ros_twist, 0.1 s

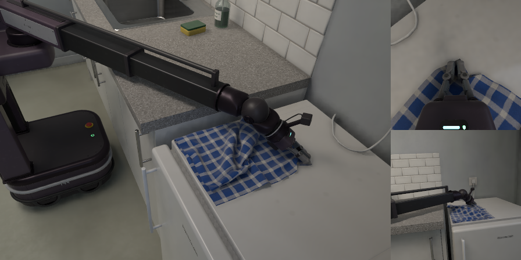R 690 -1066 864, 54 -62 -57, -75 -66 1, 5. Camera 152 -1450 1473, 34 67 -66, 90 -43 3

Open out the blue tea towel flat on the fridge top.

twist: {linear: {x: 0.001, y: 0.004, z: 0.020}, angular: {x: -0.02, y: -0.04, z: 0.00}}
gripper: {position: 0.007}
